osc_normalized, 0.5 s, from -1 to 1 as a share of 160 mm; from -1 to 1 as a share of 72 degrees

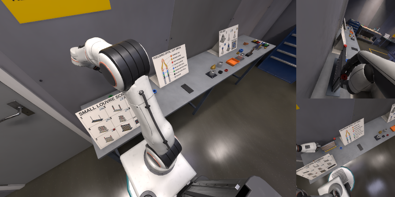R 640 -35 236, 21 -7 -98, -29 -96 0, 19, tips 21 45 176, 34 83 178, 9 86 177, -14 61 79, -31 60 72. Base. Head -34 52. Camera 4 115 778, 51 -34 -79, -56 -83 0

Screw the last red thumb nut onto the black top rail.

[-0.004, -0.002, 0.000, -0.001, 0.001, -0.013, 0.65, -0.013, -0.099, 0.022, 0.010, 0.058, 0.015, 0.005, 0.061, 0.021, 0.000, 0.000, 0.000, 0.000, 0.000, 0.000, 0.000, 0.000, 0.000, 0.000, 0.000]
